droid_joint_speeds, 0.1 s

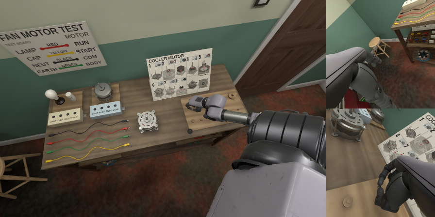R joints -38 38 94 26 -19 14, 256 -493 71, 0 -1 -100, 100 -4 0, 0, tips 15 35 108, 21 54 110, 5 45 63, -12 43 56, -28 40 51. L joints -52 49 123 -4 -37 58, 265 414 197, 0 0 -100, -99 -14 0, 96, tips 15 12 123, 26 -105 124, 5 -106 125, -16 -106 122, -40 -102 103. Torso joints 662. Base. Head -57 65. Camera 193 -51 953, 23 -35 -91, -84 -54 0

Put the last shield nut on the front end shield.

[0.50, 0.12, 0.07, 1.58, -0.75, -2.15, 1.00, 0.000, 0.000, 0.000, 0.000, 0.000, 0.000, 0.000, 0.000, 0.000, 0.000, 0.000, 0.000, 0.000, 0.000, 0.000, 0.00, 0.00, 0.00, 0.00, 0.00, 0.00, 0.00, 0.000, 0.000, 0.000, 0.000, 0.000, 0.000, 0.000, 0.000, 0.000, 0.000, 0.000, 0.000, 0.000, 0.000, 0.000, 0.000, 0.000, 0.000, 0.00, 0.00, 0.00]
